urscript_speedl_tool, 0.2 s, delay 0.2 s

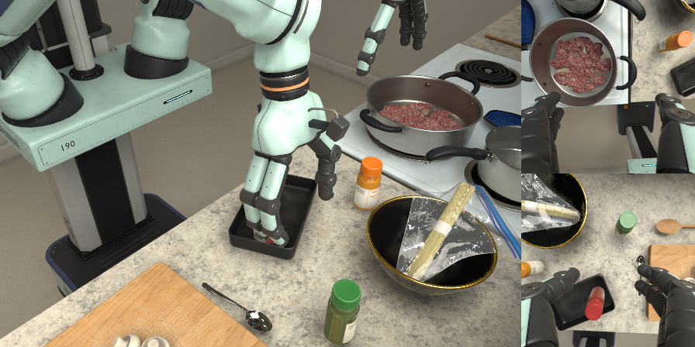R 59 444 471, 15 98 -15, -69 0 -72, 96, tips 0 -60 177, 15 59 178, -15 59 178. L 263 379 864, 0 100 0, -70 0 -72, 152, tips 0 92 177, 15 -91 178, -15 -91 178. Camera 597, 0 63 78, 100 -1 0

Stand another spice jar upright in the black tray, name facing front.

speedl(in_tool([0.153, 0.064, 0.085, -0.03, 0.39, -0.02]), a=5) # right
rq_move(84) # right
set_thumb([0.000, 0.000, 0.000]) # right
set_index([0.000, 0.000, 0.000]) # right
set_middle([0.000, 0.000, 0.000]) # right
speedl(in_tool([0.000, 0.000, 0.000, 0.00, 0.00, 0.00]), a=5) # left
rq_move(0) # left
set_thumb([0.000, 0.000, 0.000]) # left
set_index([0.000, 0.000, 0.000]) # left
set_middle([0.000, 0.000, 0.000]) # left
